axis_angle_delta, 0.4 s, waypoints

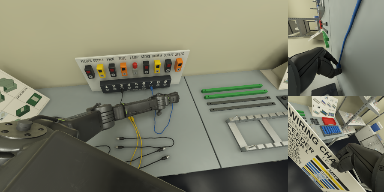R 288 -727 1273, -16 11 -98, 83 -52 -19, 0, tips 12 34 104, 17 44 105, 3 43 104, -11 41 102, -23 41 92. L 621 44 861, 70 24 -67, -35 94 -3, 2, tips 13 -28 104, 13 -49 105, 6 -37 55, -8 -34 50, -18 -33 45. Base. Head 23 54. Camera 120 25 1534, 53 23 -81, 39 -92 0

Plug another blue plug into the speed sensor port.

right position: 0.0 0.1 0.1; thumb: 0.2 3.0 -1.7; index: -0.1 -2.1 -1.2; middle: 0.1 -0.7 -0.4; ring: 0.2 -0.4 -0.2; little: 0.1 0.0 0.0
left position: -2.3 -0.9 2.6; rotation: -0.41 0.55 -0.73 0.7; gripper: 0.0; thumb: 0.1 -1.2 -0.4; index: 0.2 1.1 -0.5; middle: 0.0 -0.1 -0.2; ring: -0.1 -0.1 -0.2; little: 0.0 0.0 -0.1
base: 0.0 0.0 0.0
